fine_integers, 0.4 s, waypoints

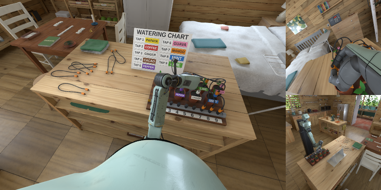R 690 -150 966, 87 -21 -45, -25 -97 -3, 0, tips 21 44 128, 25 65 131, 8 54 75, -14 52 68. Base. Camera 103 18 1455, 59 15 -79, 25 -97 0
69015,-15046,96648,25571,-3466,15883,0,2079,4403,12778,2512,6526,13077,792,5372,7537,-1422,5217,6783,0,0,0

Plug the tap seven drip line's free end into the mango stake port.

68886,-14993,96683,25562,-3466,15890,2,2390,5778,12161,2792,5137,12257,788,5380,7625,-1421,5225,6785,-64,0,-2
